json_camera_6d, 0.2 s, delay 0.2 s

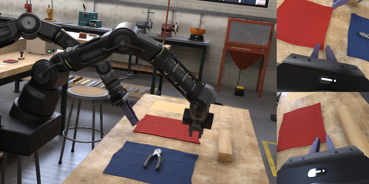R 232 170 1565, 4 57 82, 97 19 -18, 26. L -16 124 1622, 50 86 10, -17 22 -96, 26. Camera 530, 11 -97 -22
{"right": {"position": [0.232, 0.170, 1.565], "rotation": [0.255, -0.800, 0.542, 0.966, 0.186, -0.180], "gripper": 0.026}, "left": {"position": [-0.016, 0.124, 1.622], "rotation": [0.850, -0.459, -0.258, -0.174, 0.217, -0.961], "gripper": 0.026}}

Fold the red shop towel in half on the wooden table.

{"right": {"position": [0.236, 0.175, 1.572], "rotation": [0.257, -0.815, 0.520, 0.965, 0.189, -0.180], "gripper": 0.026}, "left": {"position": [-0.005, 0.133, 1.621], "rotation": [0.829, -0.467, -0.306, -0.224, 0.224, -0.948], "gripper": 0.026}}
